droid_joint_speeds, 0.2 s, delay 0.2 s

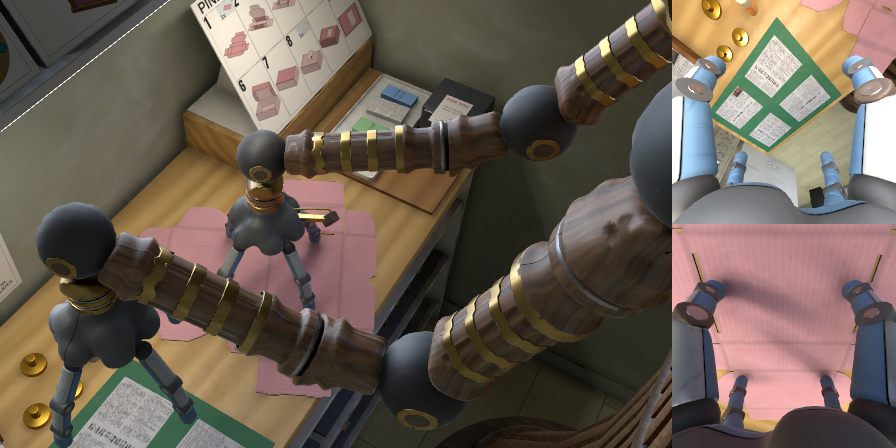R joints -19 25 -12 57 5 -82 -44, 648 41 822, 0 0 -100, 27 96 0, 195, tips 0 -110 179, 109 0 179, 0 109 179, -109 0 179. L joints 14 17 5 98 -2 -115 71, 619 416 1025, 0 0 -100, 0 -100 0, 195, tips 0 110 179, 110 0 179, 0 -110 179, -110 0 179. Torso joints 615. Base. Camera 122 736 1983, 32 -56 -77, -85 -53 4

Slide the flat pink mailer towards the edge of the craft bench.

[0.00, 0.01, 0.00, -0.05, 0.00, 0.04, 0.00, 0.00, 0.000, 0.000, 0.000, 0.000, 0.000, 0.000, 0.000, 0.000, 0.000, 0.000, 0.000, 0.000, 0.00, 0.00, 0.00, -0.01, 0.00, 0.00, 0.00, 0.00, 0.000, 0.000, 0.000, 0.000, 0.000, 0.000, 0.000, 0.000, 0.000, 0.000, 0.000, 0.000, 0.000, 0.000, 0.000, 0.00]
